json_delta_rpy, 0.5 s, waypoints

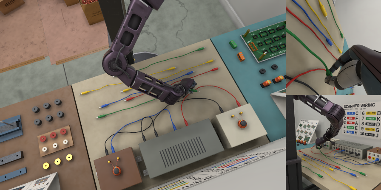R 201 -402 57, 59 -18 -79, 29 96 0, 1, tips 12 30 104, 13 50 105, 6 36 56, -8 35 50, -18 34 45. Base. Camera -41 -739 965, 1 36 -93, 99 -14 -5

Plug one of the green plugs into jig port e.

{"arm": {"position": {"x": 41.6, "y": -33.9, "z": -2.4}, "rotation": {"roll": 0.0, "pitch": 0.2, "yaw": -34.4}, "grip": 0.00, "thumb": {"thumb_x": 0.7, "thumb_y": 5.7, "thumb_z": -1.7}, "index": {"index_x": 0.3, "index_y": -6.0, "index_z": -1.4}, "middle": {"middle_x": 0.0, "middle_y": 0.4, "middle_z": -0.8}, "ring": {"ring_x": 0.0, "ring_y": 0.1, "ring_z": 0.1}, "little": {"little_x": 0.3, "little_y": 0.3, "little_z": -0.3}}, "base": {"forward": 0.0, "left": -0.1, "turn_left": 0.0}}
